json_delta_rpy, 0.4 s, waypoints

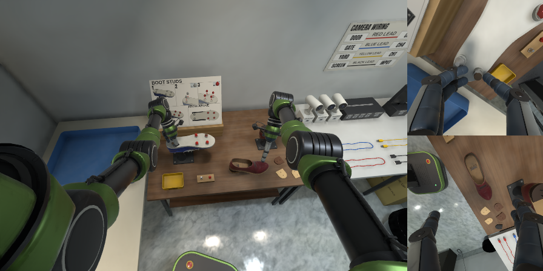R 673 -115 1064, 0 0 -100, 100 0 0, 126, tips 0 -75 146, 12 74 147, -12 74 147. L 631 356 968, 5 6 -100, -56 -82 -8, 26, tips 0 22 146, 12 -21 147, -12 -20 147. Base. Camera 109 23 1817, 58 17 -80, 28 -96 0

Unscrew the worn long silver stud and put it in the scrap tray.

{"right": {"position": {"x": 0.0, "y": -0.8, "z": -0.1}, "rotation": {"roll": 0.1, "pitch": -0.1, "yaw": 0.0}}, "left": {"position": {"x": 1.2, "y": -2.6, "z": 0.7}, "rotation": {"roll": -0.2, "pitch": 0.5, "yaw": -61.5}, "thumb": {"thumb_x": 0.0, "thumb_y": -0.8, "thumb_z": -0.1}, "index": {"index_x": 0.0, "index_y": -0.4, "index_z": -0.1}, "middle": {"middle_x": 0.0, "middle_y": 0.6, "middle_z": -0.4}}}
